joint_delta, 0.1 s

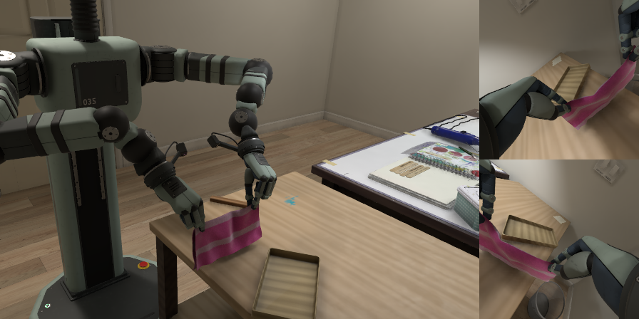R joints 76 23 107 91 58 44 -41, 597 -6 110, 13 30 -95, 99 0 14, 0, tips 13 33 105, 15 43 105, 5 38 53, -8 36 47. L joints 88 47 87 102 44 28 -42, 593 146 109, 14 -29 -95, -99 -2 -14, 0, tips 14 -31 105, 14 -43 105, 5 -38 53, -8 -36 47. Torso joints 664. Camera 1144 -387 544, -69 61 -39, 64 76 5

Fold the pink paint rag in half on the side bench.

Rt502519492i503482492m500500500r500500500 Lt501481492i504518491m500500500r500500500
